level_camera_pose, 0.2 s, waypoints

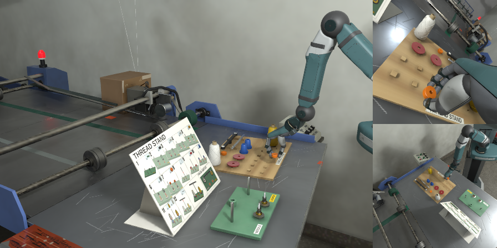R 373 683 1587, 0 100 1, -77 0 64, 18, tips 14 29 124, 24 64 125, 6 61 125. Base. Camera 757, -1 32 95, 100 2 0
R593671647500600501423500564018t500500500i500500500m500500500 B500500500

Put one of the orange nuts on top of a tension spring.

R585668622500600500410500544004t501509498i499494498m500498500 B499500500
